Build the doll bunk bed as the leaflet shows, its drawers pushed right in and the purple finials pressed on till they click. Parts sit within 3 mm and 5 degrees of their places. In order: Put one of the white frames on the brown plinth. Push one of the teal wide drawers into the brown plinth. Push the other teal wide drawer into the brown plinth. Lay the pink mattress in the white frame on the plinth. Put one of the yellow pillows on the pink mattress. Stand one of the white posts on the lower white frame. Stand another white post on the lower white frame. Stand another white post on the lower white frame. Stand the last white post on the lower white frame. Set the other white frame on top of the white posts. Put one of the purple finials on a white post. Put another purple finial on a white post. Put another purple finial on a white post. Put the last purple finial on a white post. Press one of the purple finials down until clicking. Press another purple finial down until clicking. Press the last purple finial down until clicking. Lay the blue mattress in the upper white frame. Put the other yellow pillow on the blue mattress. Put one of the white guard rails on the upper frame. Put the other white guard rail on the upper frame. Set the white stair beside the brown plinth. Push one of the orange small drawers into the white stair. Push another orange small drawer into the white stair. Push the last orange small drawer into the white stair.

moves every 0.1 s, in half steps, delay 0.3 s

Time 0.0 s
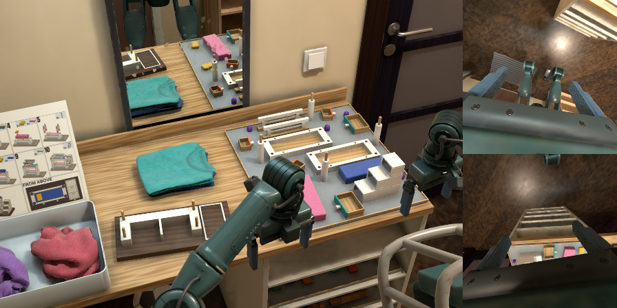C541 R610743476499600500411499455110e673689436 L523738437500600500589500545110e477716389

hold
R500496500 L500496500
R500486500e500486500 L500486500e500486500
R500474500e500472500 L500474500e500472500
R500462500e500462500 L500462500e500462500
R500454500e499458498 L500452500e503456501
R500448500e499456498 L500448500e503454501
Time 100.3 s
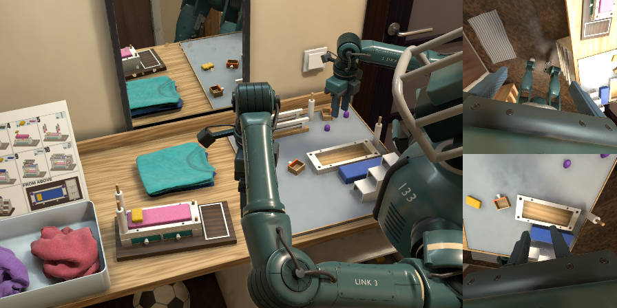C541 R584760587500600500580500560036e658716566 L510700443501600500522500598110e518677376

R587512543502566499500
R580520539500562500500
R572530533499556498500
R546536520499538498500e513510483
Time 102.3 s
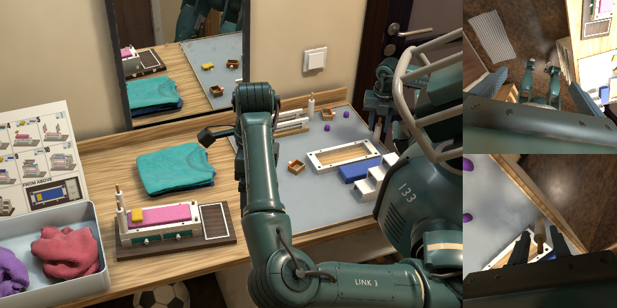C541 R615791603501600499598499479036e671723553 L510700443500600500522500598110e518678376

hold
R500498500500500500473
hold
R500500500
hold
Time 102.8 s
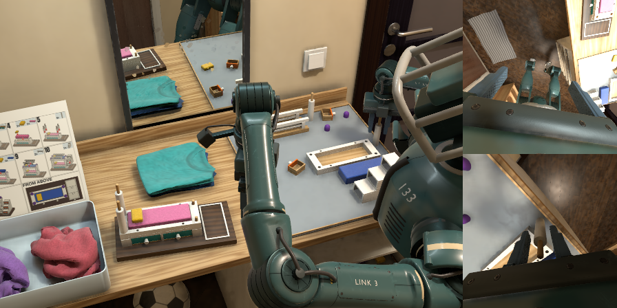C541 R615792603501600499598499479034e671723553 L510700443500600500522500598110e518678376

hold
hold
R500488500
R500466500
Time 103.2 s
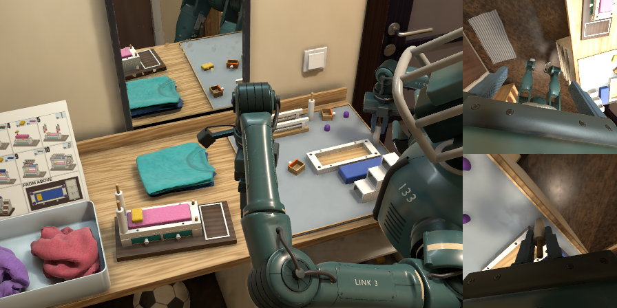C541 R615792602501600499598499479019e671723553 L510700443500600500522500598110e518678376

R500444500
R500432500e505492497
R500432500
R498440501
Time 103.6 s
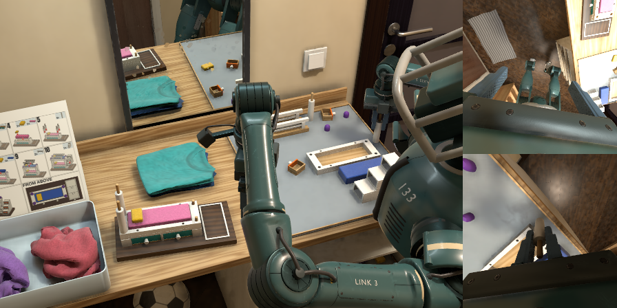C541 R615785603501600500598499479019e672721553 L510700443500600500522500598110e518678376

R500458500
R500482500
R500496500
hold
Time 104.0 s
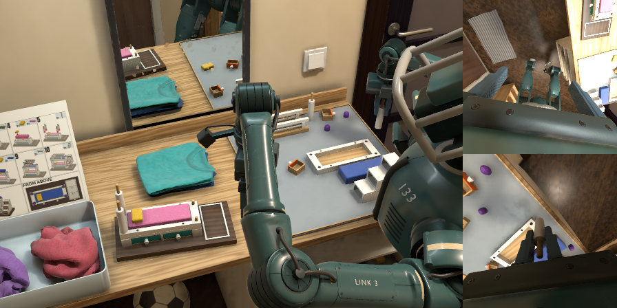C541 R615772603501600499598499479019e672719553 L510700443500600500522500598110e518678376

hold
hold
hold
R501502502
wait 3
R477498488
